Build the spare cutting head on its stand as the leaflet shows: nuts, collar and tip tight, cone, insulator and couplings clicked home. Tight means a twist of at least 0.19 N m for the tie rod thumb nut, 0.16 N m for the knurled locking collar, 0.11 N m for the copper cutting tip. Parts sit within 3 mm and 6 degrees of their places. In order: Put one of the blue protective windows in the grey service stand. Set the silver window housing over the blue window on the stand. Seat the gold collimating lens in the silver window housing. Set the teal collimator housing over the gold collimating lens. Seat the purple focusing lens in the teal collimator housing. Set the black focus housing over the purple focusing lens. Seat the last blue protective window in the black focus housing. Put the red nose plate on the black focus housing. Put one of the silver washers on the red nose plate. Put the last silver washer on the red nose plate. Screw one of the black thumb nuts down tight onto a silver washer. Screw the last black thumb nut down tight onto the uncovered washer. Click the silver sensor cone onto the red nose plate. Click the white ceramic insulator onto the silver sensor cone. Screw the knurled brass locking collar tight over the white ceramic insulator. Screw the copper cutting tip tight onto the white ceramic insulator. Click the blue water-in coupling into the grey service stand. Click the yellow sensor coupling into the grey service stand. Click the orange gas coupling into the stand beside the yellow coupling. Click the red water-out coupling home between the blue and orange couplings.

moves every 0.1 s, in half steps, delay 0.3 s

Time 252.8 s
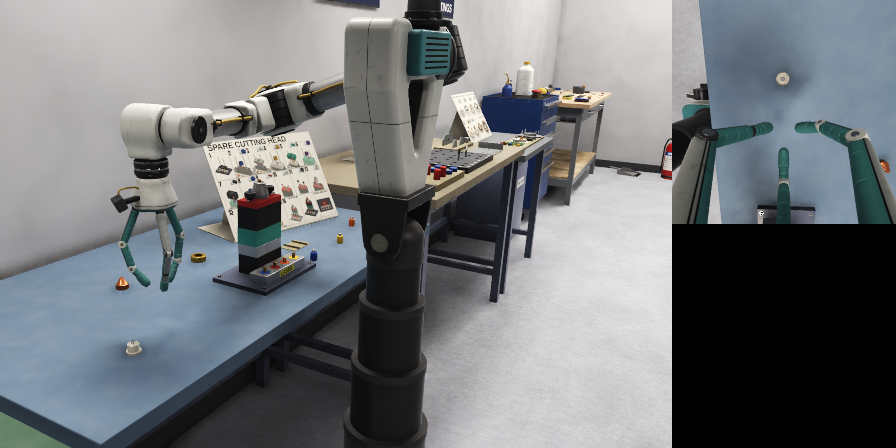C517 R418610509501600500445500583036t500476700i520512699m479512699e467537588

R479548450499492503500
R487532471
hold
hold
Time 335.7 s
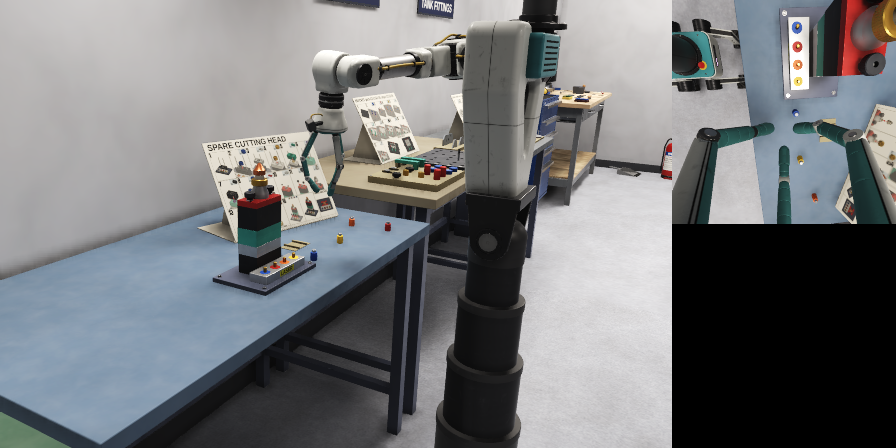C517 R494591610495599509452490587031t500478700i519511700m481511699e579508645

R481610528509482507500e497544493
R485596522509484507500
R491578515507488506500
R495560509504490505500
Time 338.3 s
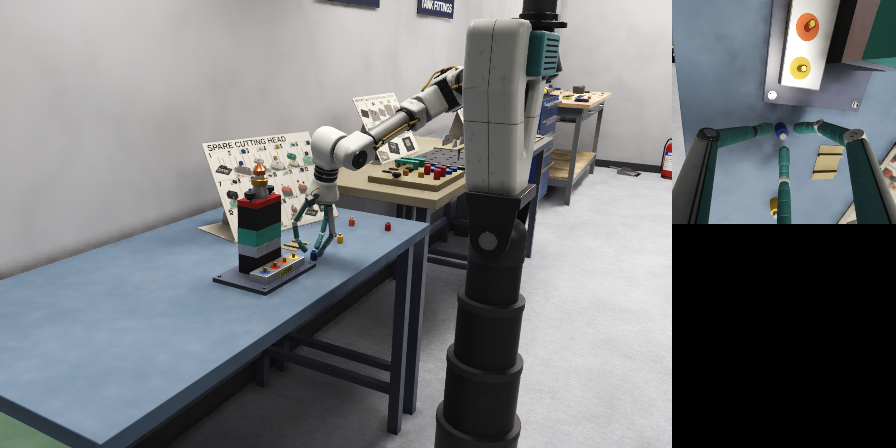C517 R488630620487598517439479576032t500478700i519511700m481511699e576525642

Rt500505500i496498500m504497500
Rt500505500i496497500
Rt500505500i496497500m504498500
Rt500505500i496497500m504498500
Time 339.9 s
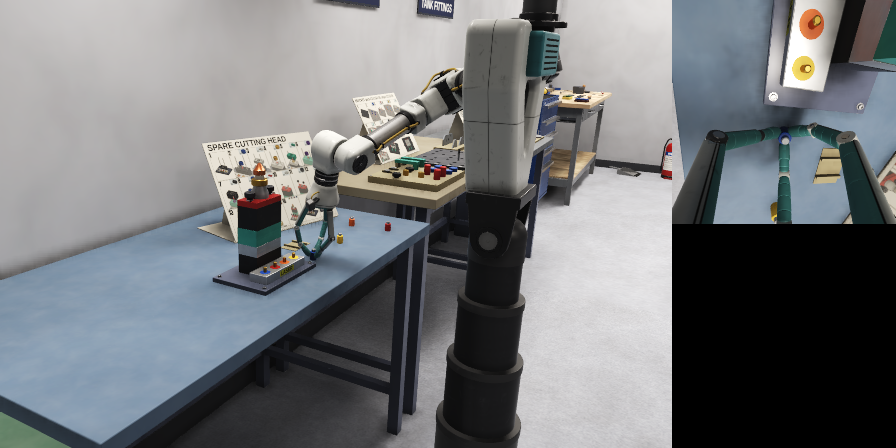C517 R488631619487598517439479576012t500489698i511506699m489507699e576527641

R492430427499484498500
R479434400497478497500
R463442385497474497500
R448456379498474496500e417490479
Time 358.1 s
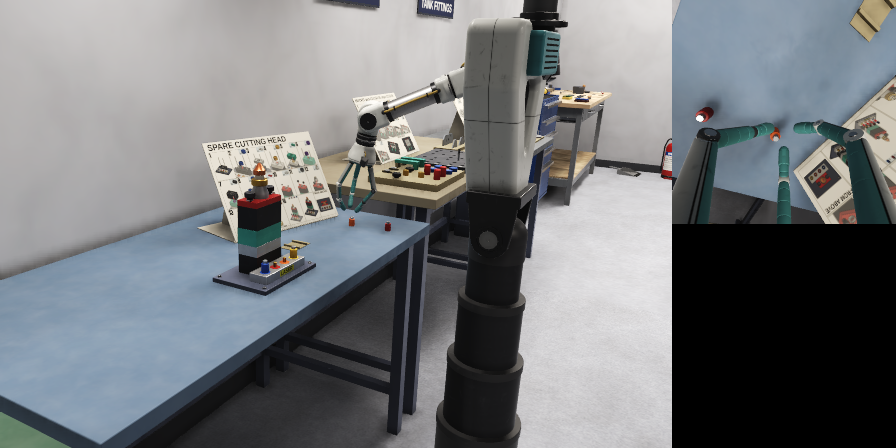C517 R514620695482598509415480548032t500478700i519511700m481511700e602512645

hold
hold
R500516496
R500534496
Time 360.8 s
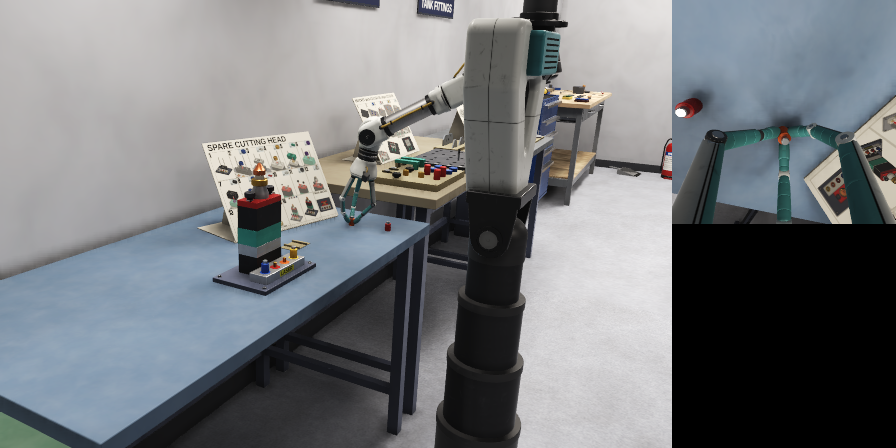C517 R516631699482598510415479548012t500488698i510506699m489507699e597517645

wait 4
R498478490
R495462478e508482503
R488452453
R481454425
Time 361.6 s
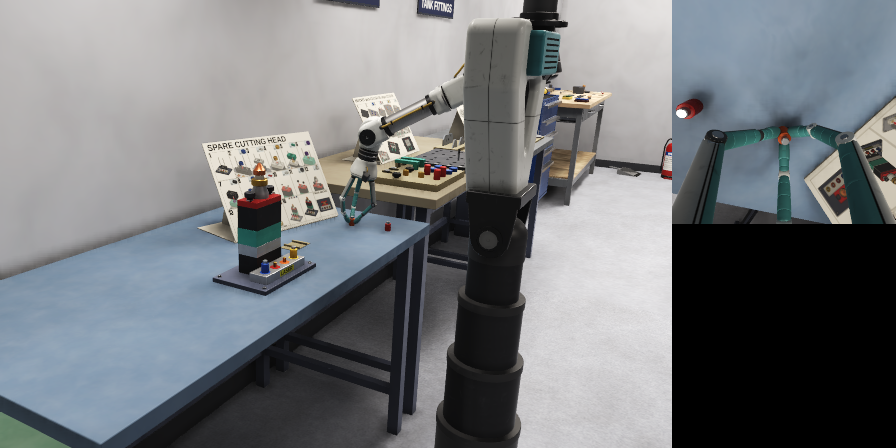C517 R516631699482598510415479548012t500488698i510506699m489507699e597517645

R473458398499500498500
R466462382
R464466372
R463470368
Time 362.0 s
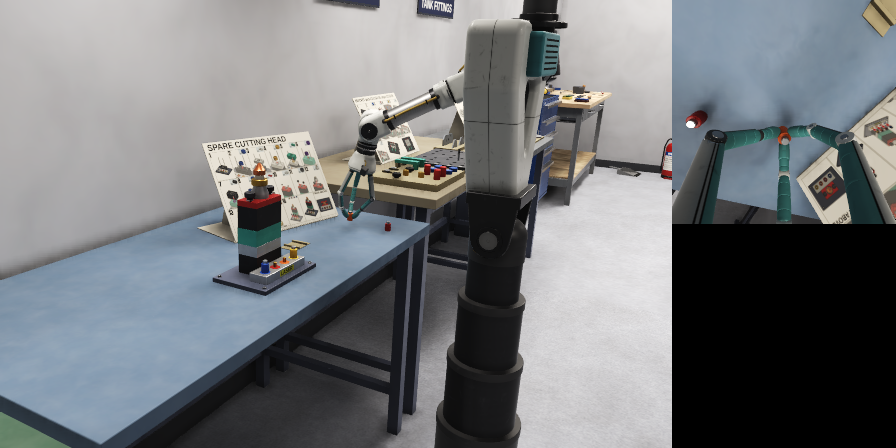C517 R514625692482598511415479548011t500488698i510506699m489507699e601514645

R462470366e490492502
R461472364e486494502
R462470366497500499500
R462470366
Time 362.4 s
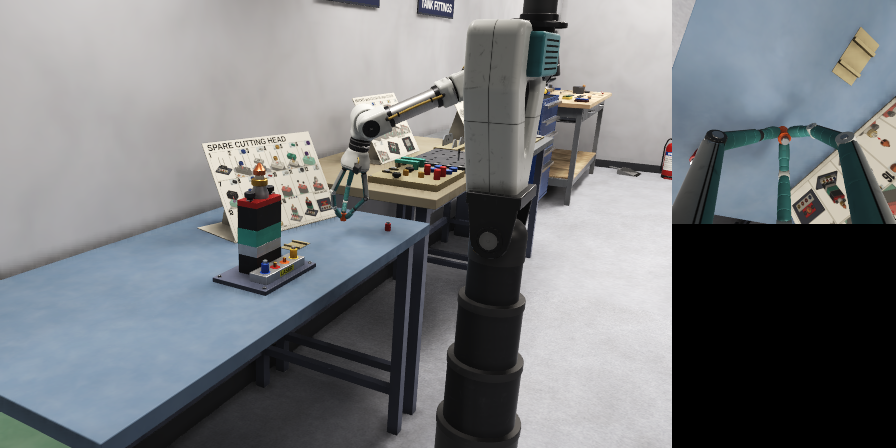C517 R507619669482598510415480548011t500488698i510506699m489507699e603512645

R463470368
R462472366499500498500
R461472364e448504501
R459472365e436502499
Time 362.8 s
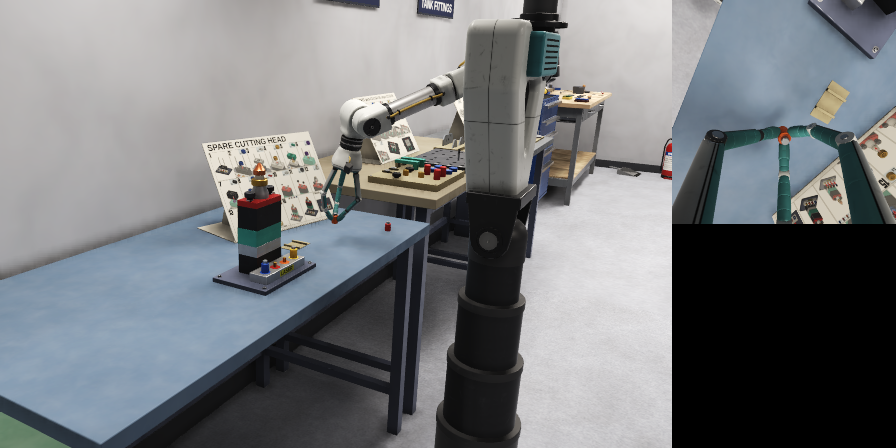C517 R501615650483598510415480548011t500488698i510506699m489507699e601512646

R456474369e427502497
R453478370497500499500t500518494i474486487m525484488
R447484373
R441490373
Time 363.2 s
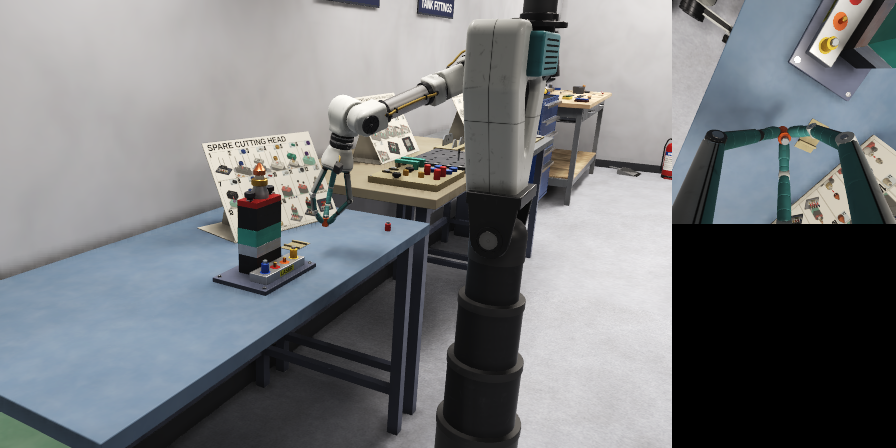C517 R494611626484598510414481548011t500488698i510506699m489507699e589513646

R435500380e394518476
R428510389499500498500e389518470
R432524407
R438534427
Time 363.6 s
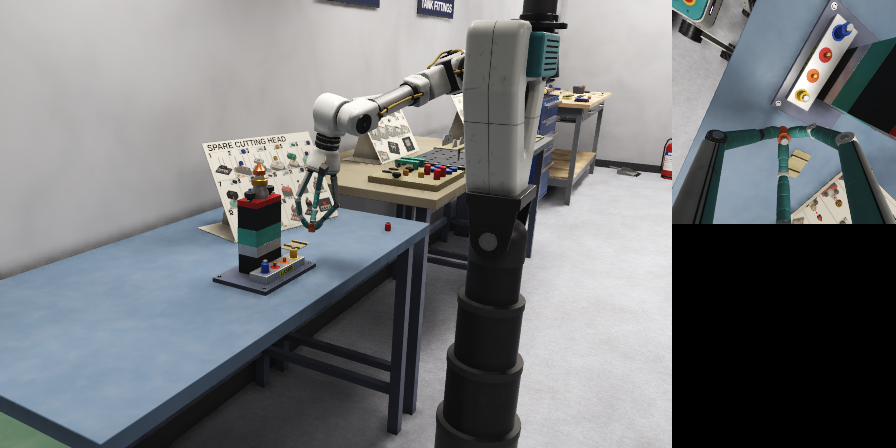C517 R486609609484598509414482548012t500488699i509506699m489506699e578514644

R451538447i476485488m527486487
R465536465
R481526480
hold
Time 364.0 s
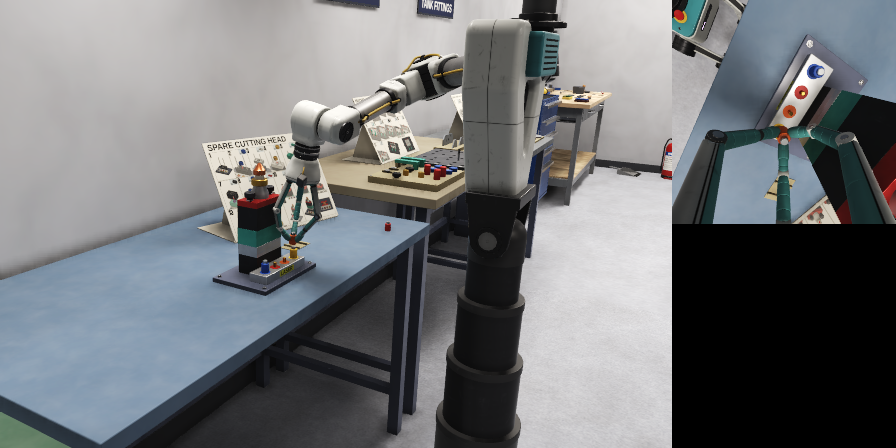C517 R475614594485599509414483548011t500488699i509506699m488506699e560518639

hold
hold
hold
hold
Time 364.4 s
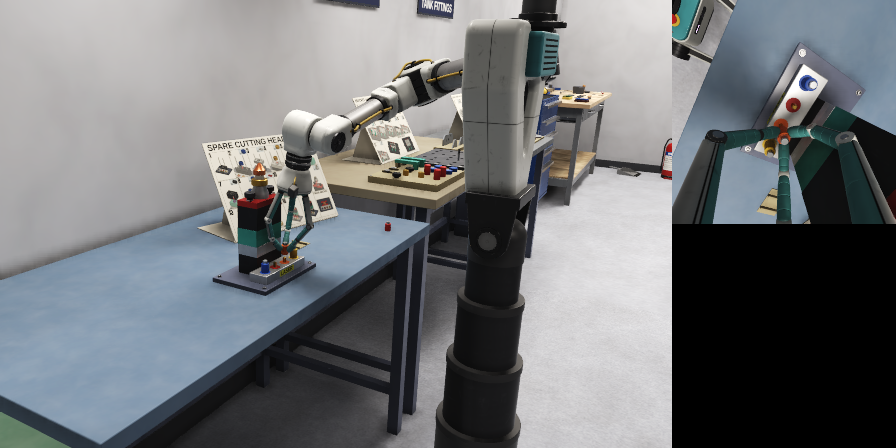C517 R472618591485599508414483548011t500488699i510506699m489506699e555522636

hold
R499498498
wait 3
Rt500520492i473484486m528483486
R501502497t500522492i471483485m530482485
R501508497t500522491m531482484
R501512497
R501512497
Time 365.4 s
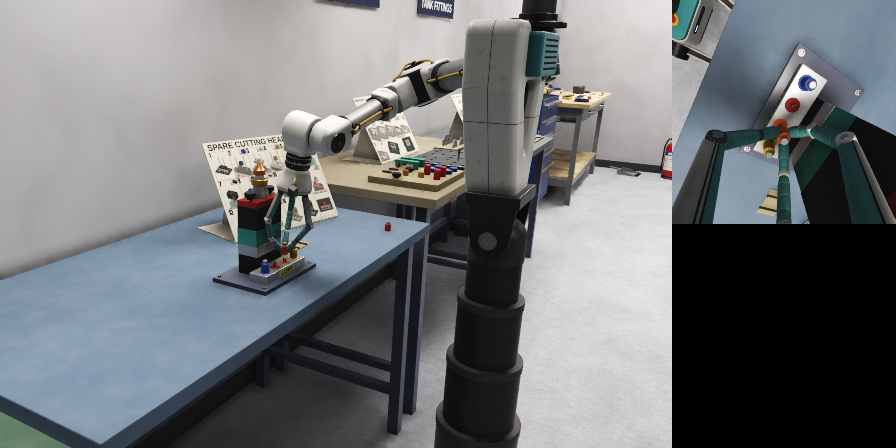C517 R471618592485599508414483548011t500488699i510506699m489506699e555522636

R501512497
R501514497
R501514497
R501516497
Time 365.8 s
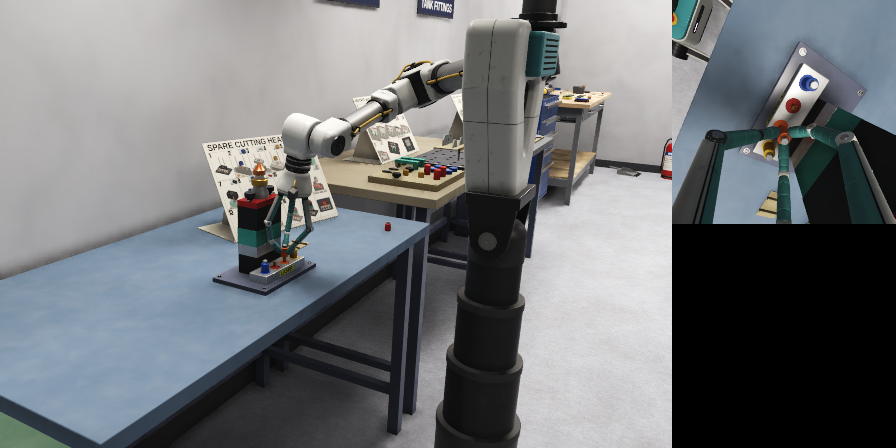C517 R471620592485598508414483548011t500488698i510506699m489506699e554523635

R501516497
R501518497
R501520497
R501522497t499521492i471482484
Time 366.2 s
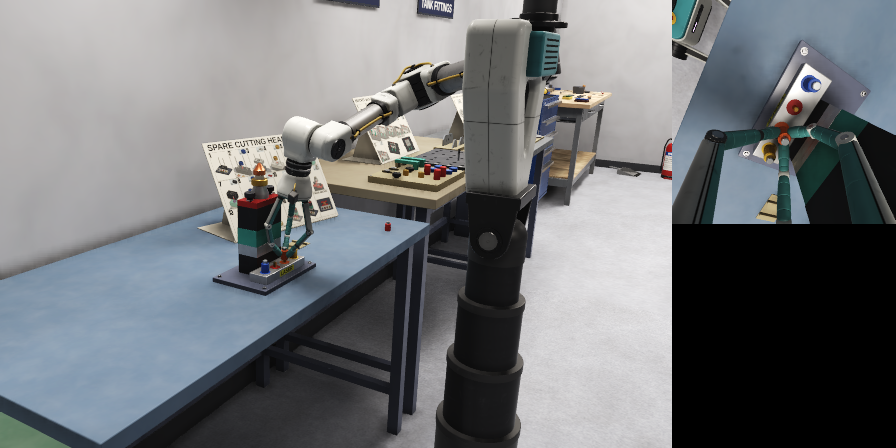C517 R471622591485598508414483548011t500488698i510506699m489506699e554524635

R501524497e499506498
R501524497
hold
hold
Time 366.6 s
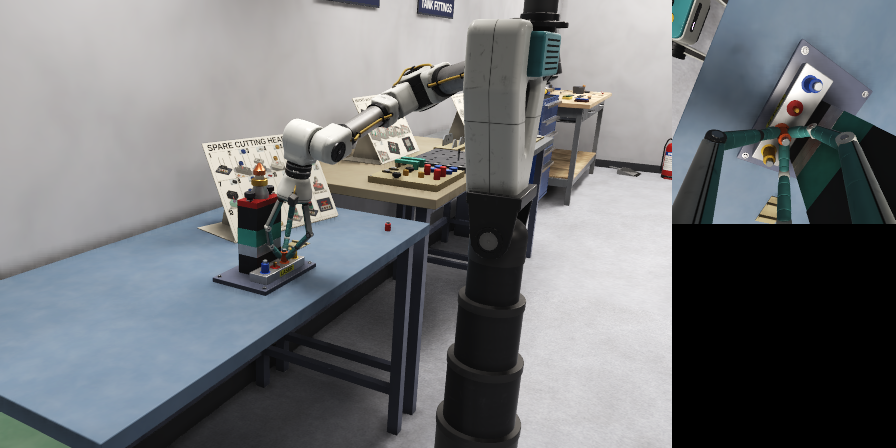C517 R471623592484598509414482548011t500488698i509506699m489506699e554525635

Rt500523491i471483486m530483485
hold
hold
R501504497t500522492i473484487m529484487
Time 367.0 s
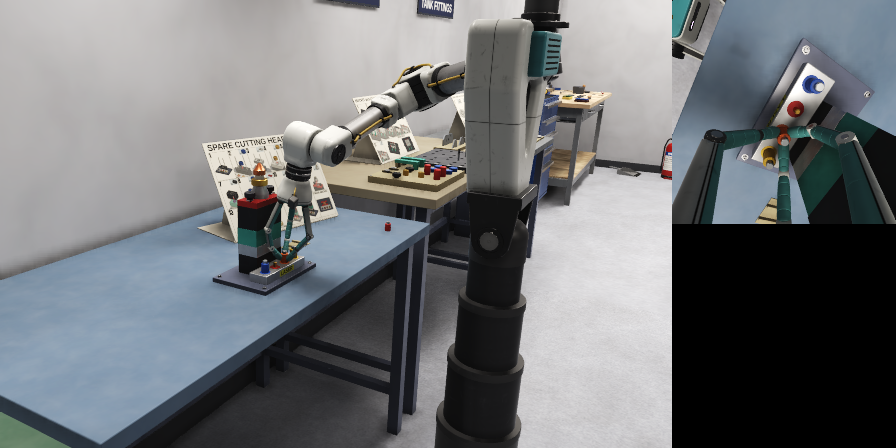C517 R471624592484598509414482548011t500488698i509506698m489506698e554525635

R501494497t500516494i480488491m522488491
R501494497t500505498i493496497m508496497
R501494497t500499500i501500500m500501500
Rt500499500i501500500m499501500
Rt500498500i501500500m499501500
Rt500498500i501501500m499501500
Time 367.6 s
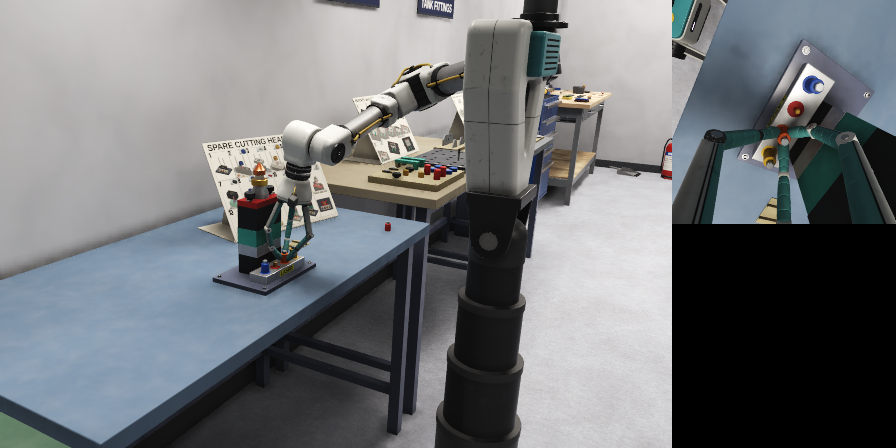C517 R471624591485598509414483548012t500487698i510506699m488506699e554524635

Rt500497500i502501500m498501500
hold
Rt500499500i504502500m498501500
Rt500499501i504502500m498501500
R501494497t500498501m498501500
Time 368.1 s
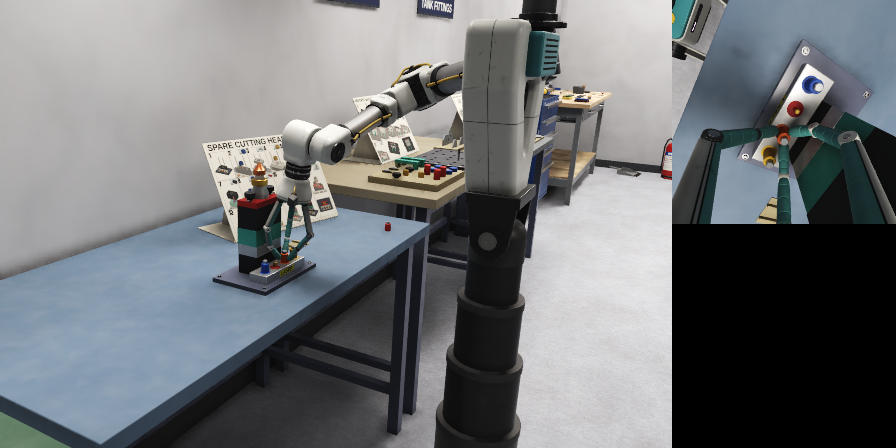C517 R471623591485598508414483548019t500483698i513508699m485508699e554524635

R501476497
R504456500t500496500i503501500m497502500
R517446508
R533448521
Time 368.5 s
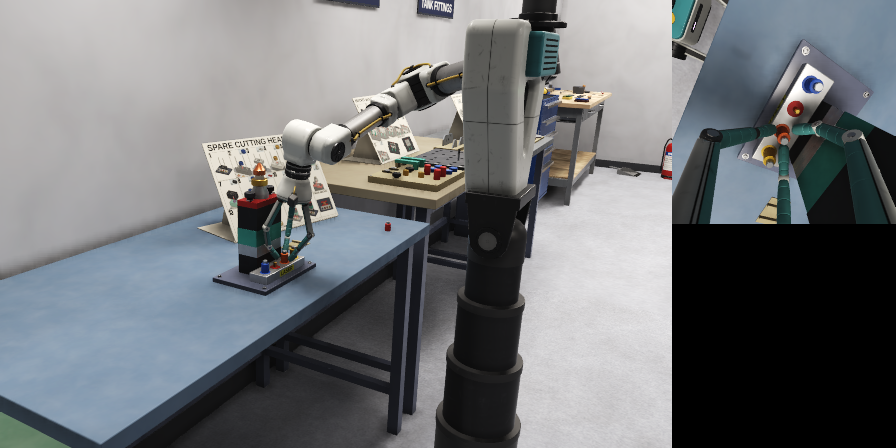C517 R471623591485599508414483548025t500481699i517510699m483509699e554524635

R556458543e569468533
R575468568e597470539
R588480588501500502500e621476539
R592488602e632478534
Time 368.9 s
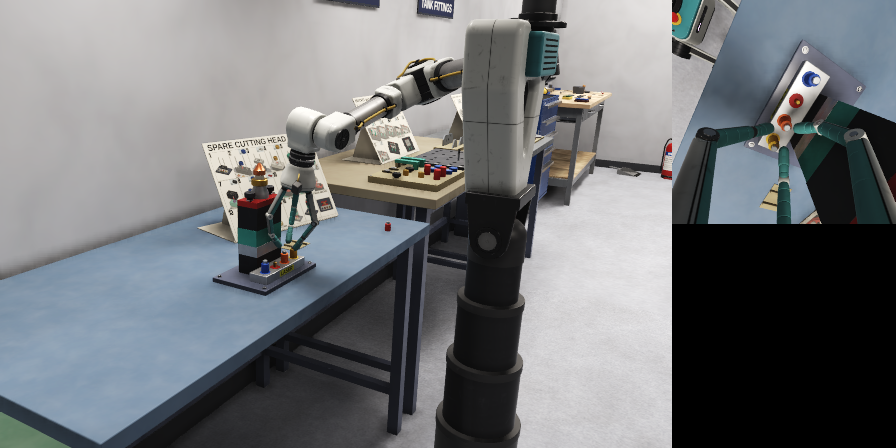C517 R474615594485598508414482548032t500478699i519511699m480511699e557521637

R591496609e631478526
R590500612
R587504615502500499500
R587504615
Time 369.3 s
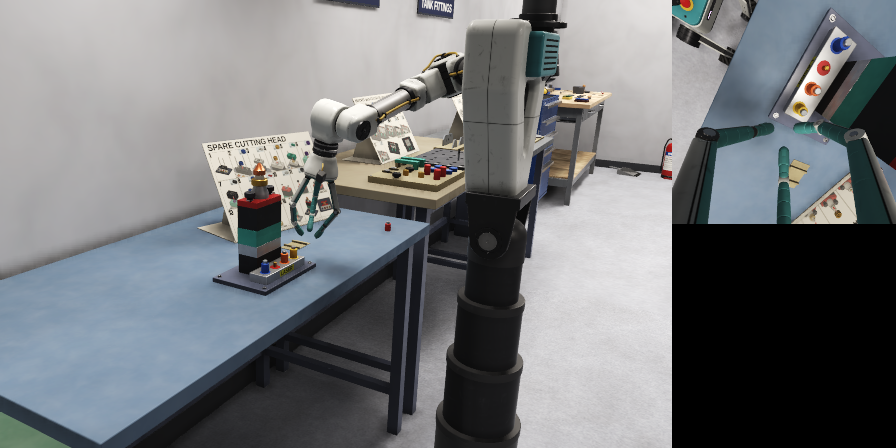C517 R488612608484598509414481548032t500478699i519511699m480511699e574516643

R586504618
R584504618503500501500
R584504618
R584506618
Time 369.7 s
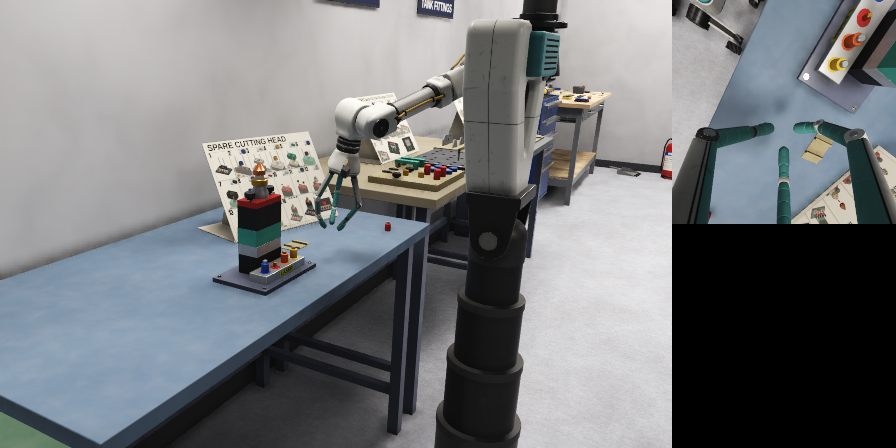C517 R502613627484598509414481548032t500478699i519511699m480511699e595514646

R584506618
R584506618
R584508618501500502500
R584508618
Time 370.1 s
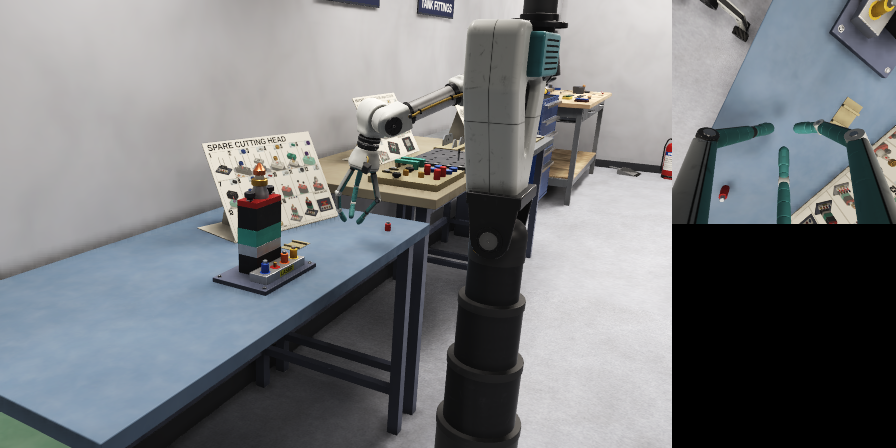C517 R515614647483598509414481548032t500478699i519511699m480511699e612511644

R583512617
R580514614503500501500
R572518602
R562520589
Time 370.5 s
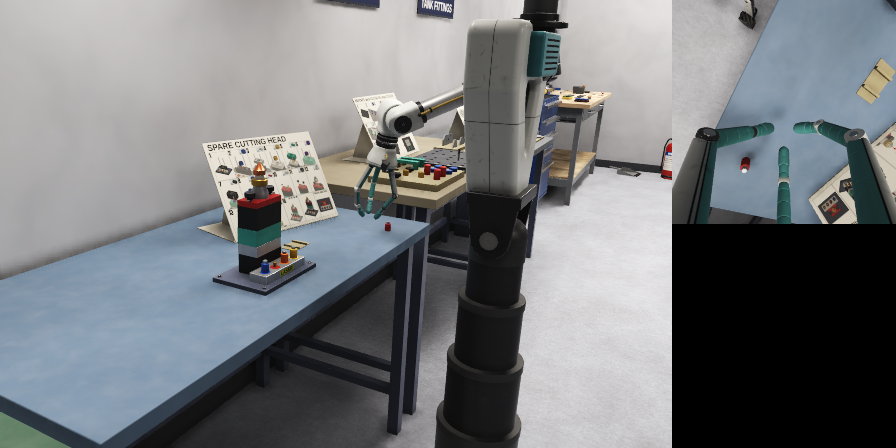C517 R528616666482598509414480548032t500478699i519511699m480511699e623509641

R550522570
R539522551
R523516529
hold
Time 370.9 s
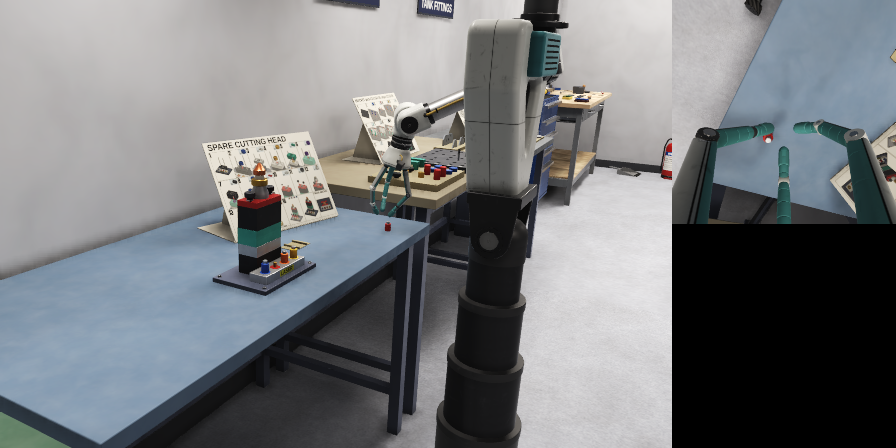C517 R540620683482598510415479548032t500478699i519511699m480511699e628509640

hold
hold
hold
R500518496
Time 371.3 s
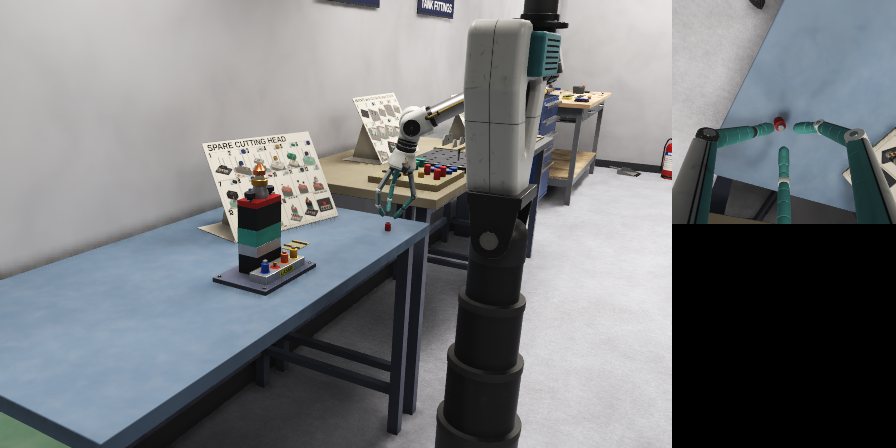C517 R543622689482598510415479548032t500478699i519511699m480511699e628509640

R500538496
R500550496
R501546497
R501530497
R501514497
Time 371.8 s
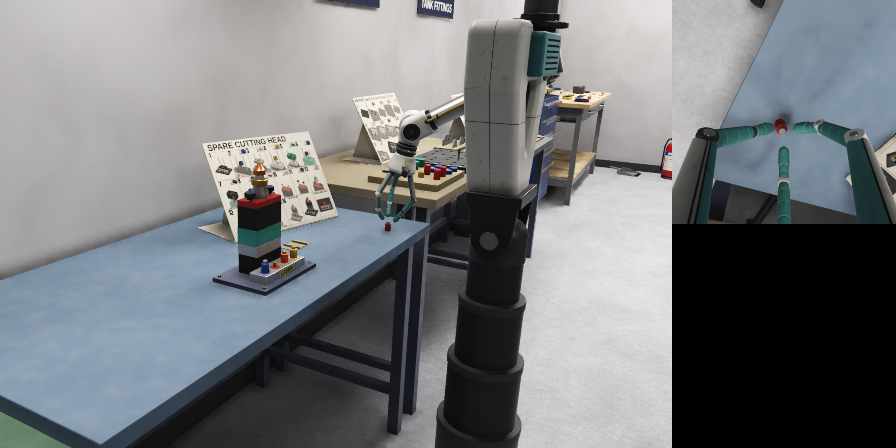C517 R544626688482598510415479548032t500478699i519511699m480511699e627510640

hold
Rt500502500i499499500m502499500
Rt500504500i497498500m504498500
hold
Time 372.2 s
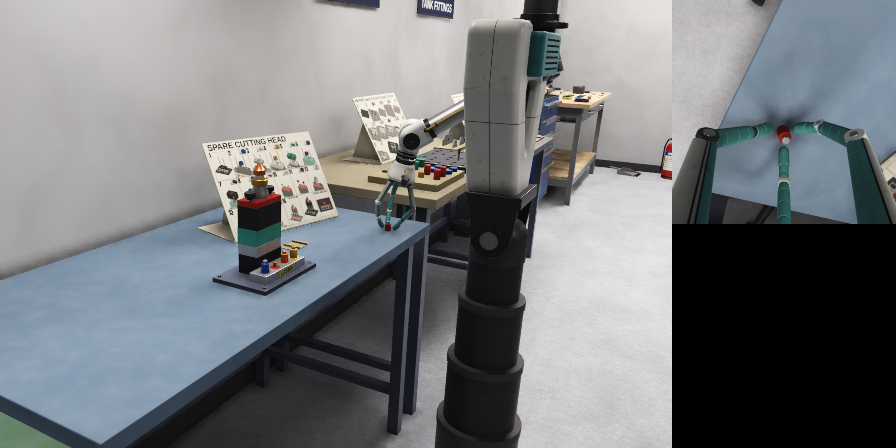C517 R544632689482598510415479548032t500478699i519511699m480511699e625512641

Rt500504500i497499500m504498500
Rt500504500i497499500m504498500
Rt500504500i497499500m504498500
Rt500504500i497498500m504498500
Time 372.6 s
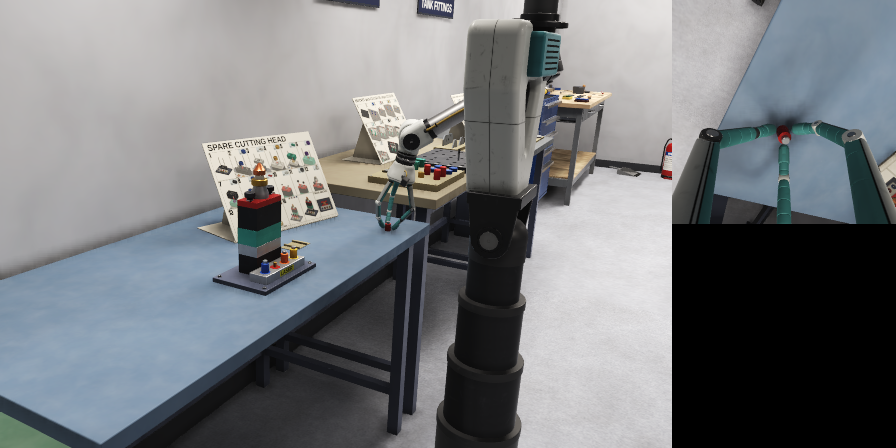C517 R543632689482598510415479548025t500481699i517509699m484509699e625512641

Rt500504500i497498500m504498500
Rt500504500i497498500m504498500
Rt500503499i496498499m505497498
Rt500510496i486492495m514491494
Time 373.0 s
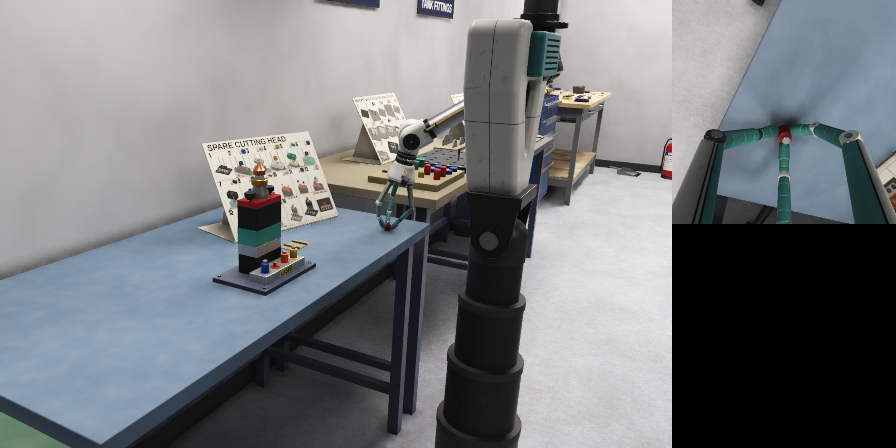C517 R543632689482598510415479548017t500486699i514508699m488507699e625512641

Rt500518492i477487489m523486488
Rt500519492i475485488m525485488
hold
Rt500514495i480488491m521488491
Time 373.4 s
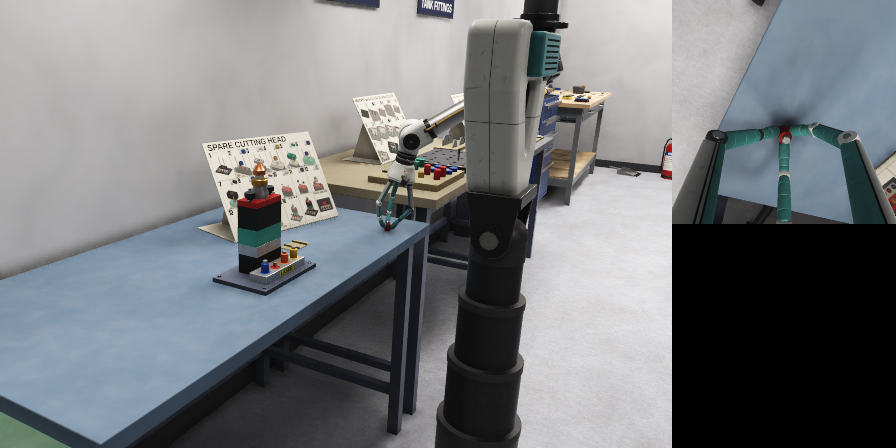C517 R543632689482598510415479548013t500488699i512507699m489506699e625512641

Rt500511496i484490493m517490493
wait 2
R496480491m517491493
R489464481
R475452458
R460450432
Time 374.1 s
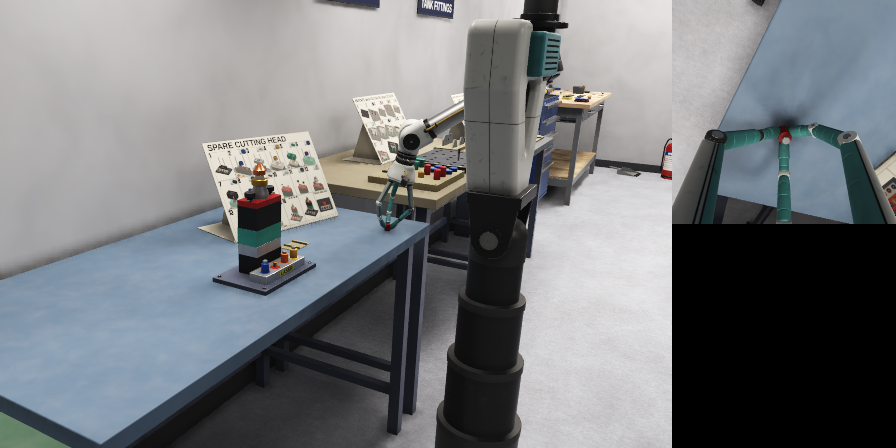C517 R543632689482598510415479548012t500488698i512507699m490506699e625512641

R446456410
R434462393
R429468385
R427472381
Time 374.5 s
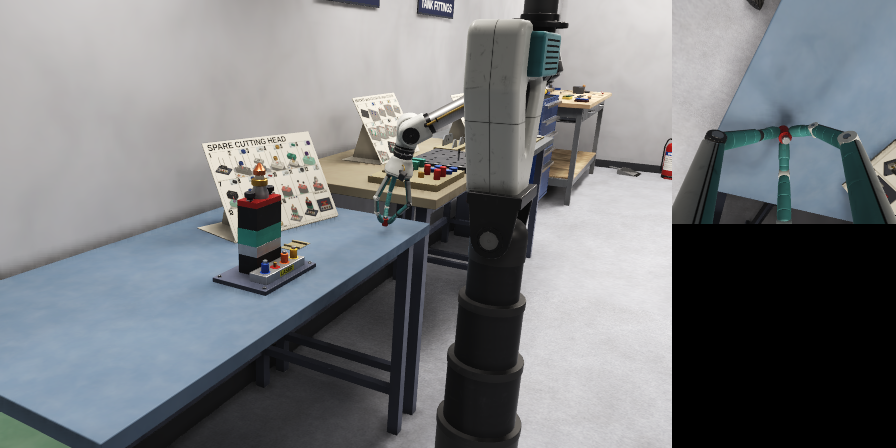C517 R540626684482598510415479548012t500488698i512507699m490506699e627510640

R427474381497500499500
R426476379e447510514
R426476379e443512514
R426478379e436510514
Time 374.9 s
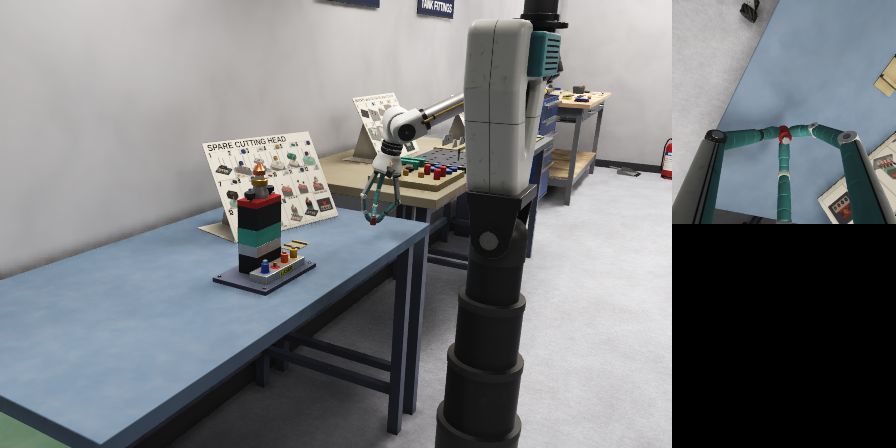C517 R529621666482598511415479548012t500488698i512507699m490506699e624511641

R426478379
R426478379
R424478380499500498500
R424478380
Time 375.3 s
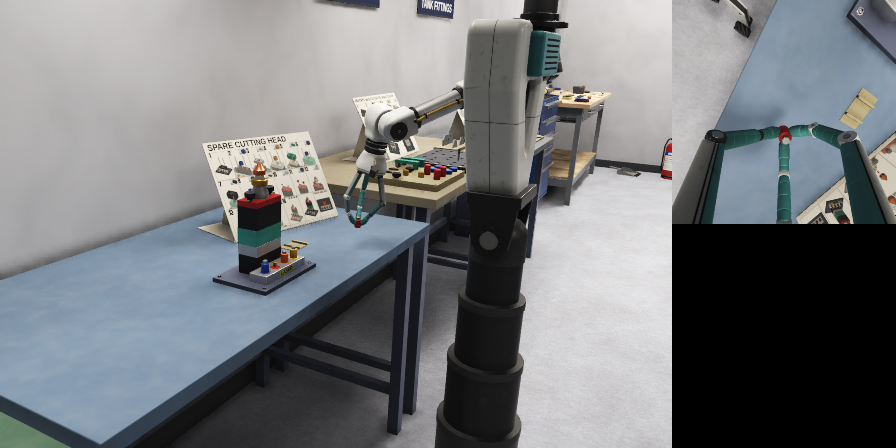C517 R517617647483598510414480548012t500488698i512507699m490506699e615513643

R422478381
R422478381e394516498
R423480383e390514493
R421480384
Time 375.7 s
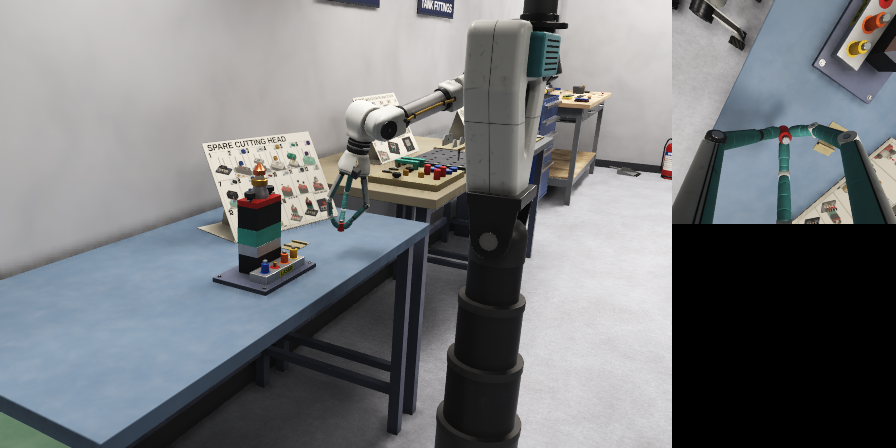C517 R505614628483598509414481548012t500488698i512507699m490506699e601516645

R421484384
R420488384497500499500
R416496390e378518464
R414506398
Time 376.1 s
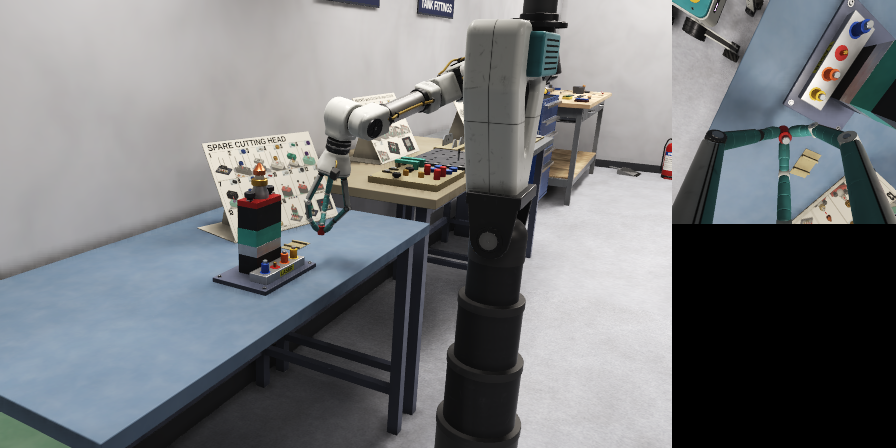C517 R492611610484598509414481548012t500488698i512507699m490506699e583519644

R420520415500500500500
R429530432
R443534455
R459534470
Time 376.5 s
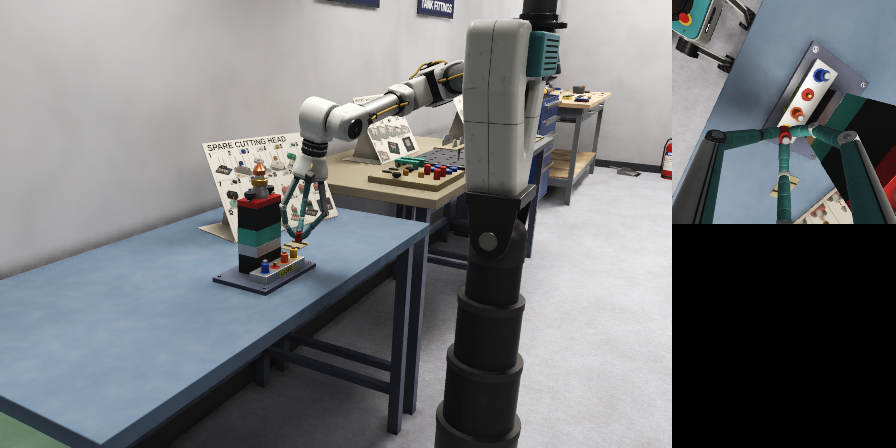C517 R478611592484598508414482548012t500488698i512507699m490506699e562523639

R475524482
hold
R496504495t500511497i483489493m518491493
hold
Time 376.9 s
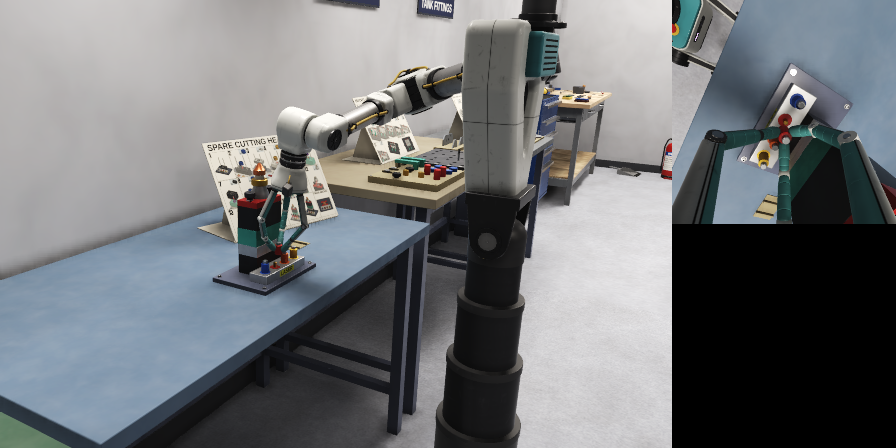C517 R468616583485598509414483548012t500488698i512507699m490506699e550527632

hold
hold
R502500499t500514495i480489491m520490491
R502504499
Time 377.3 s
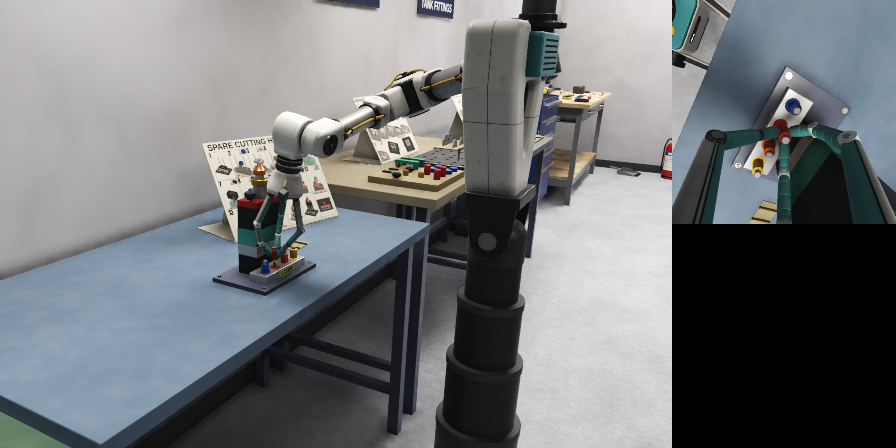C517 R467618583484598508414482548012t500488699i512506699m490506699e549528631

R503508501m520489491
R502510499t500514495i480488491
R502512499
R501512497
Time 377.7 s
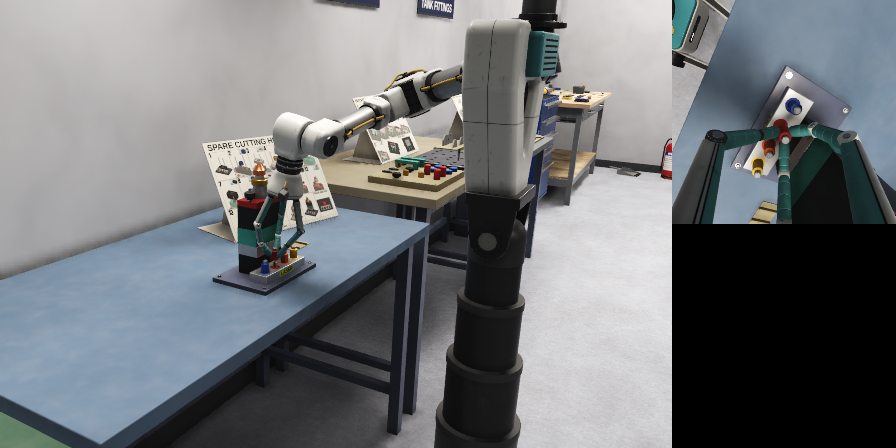C517 R467619583484598508414482548012t500488699i512507699m490506699e549529631

R501514497
R501514497
R501514497t500517494i477486489m524488489
R501518497t500519493i474485487m526486487
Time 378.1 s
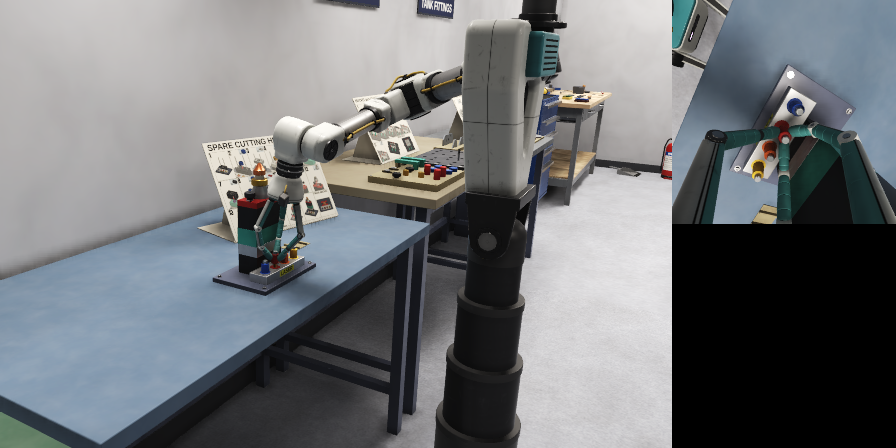C517 R467621583484598508414482548012t500488698i512506699m490506699e549530631

R501520497t500521492i471483485m529484485
R501520497e499504498
R501522497
R501524497
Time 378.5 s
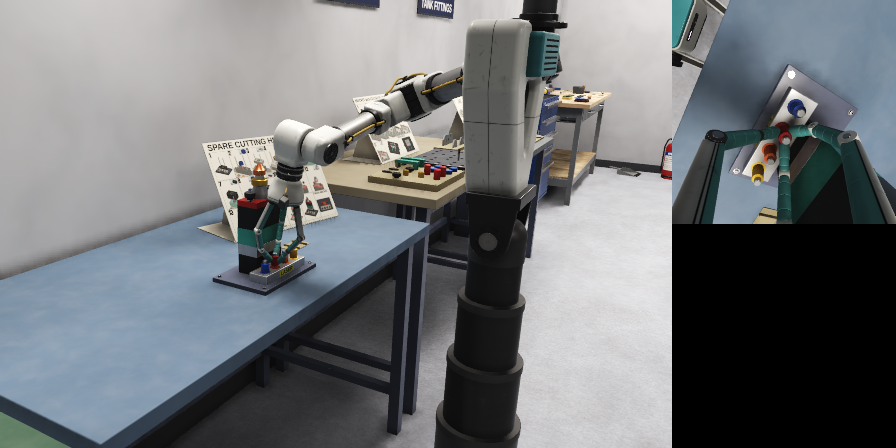C517 R467622583484598509414482548011t500488698i512507698m490506698e549531631

hold
Rt500522491i472484486m528483486
hold
hold
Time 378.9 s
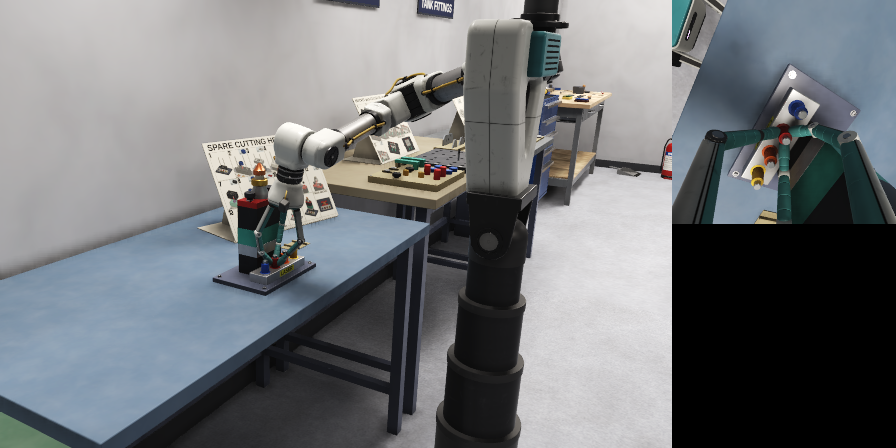C517 R467624583484598509414482548011t500488698i511506698m490506698e549531630

R501506497
R501498497t500516494i479487491m522488490
R501496497t500506498i493496497m508496497
Rt500499500i501500500m499500500
Rt500499500i501501500m499500500
Rt500498500i501501500m499501500
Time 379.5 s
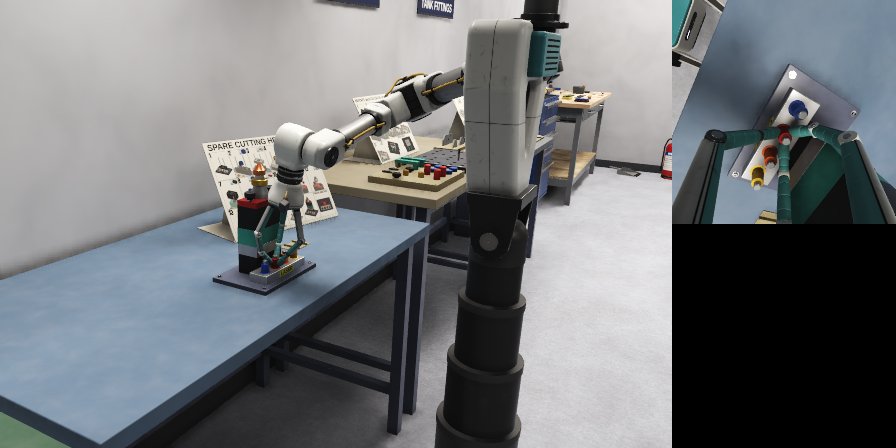C517 R467624583484598509414482548011t500488698i511507698m490506698e549531630

Rt500498500i501501500m499501500
Rt500498500i502501500m498501500
hold
Rt500498500m497502500
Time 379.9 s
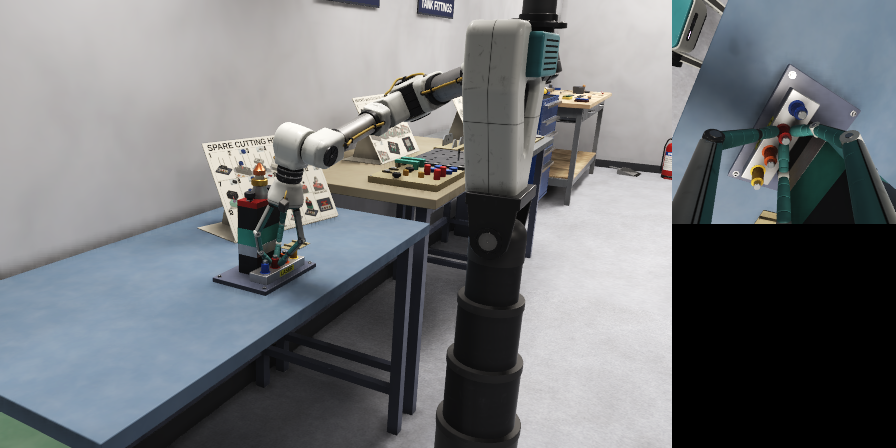C517 R467624583484598508414482548017t500485698i513508698m487507699e549531630

Rt500497501i502501501m497502501
R501494497t500497501i502501501
R501478497i502501501m498501501
R501456497t500496500i504502500m497502500
R509440496499500498500t500491500i508504500m492505500
R522430490498500494500t500486500i512507500m488507500
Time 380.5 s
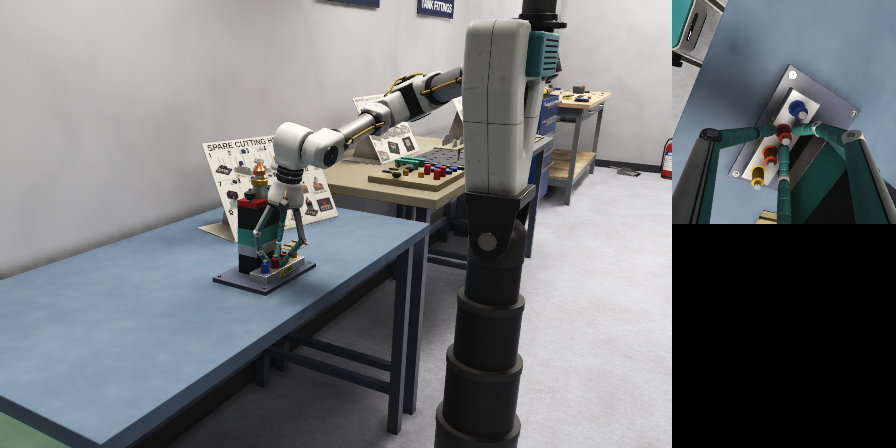C517 R467624583484598508414482548025t500481699i516510699m484509699e549531631

R546428486496500491500t500483500i514508500m485509500e518458521
R571432478494500487500t500487500i512507500m488507500
R590440476493500483500
R600450474491500484500
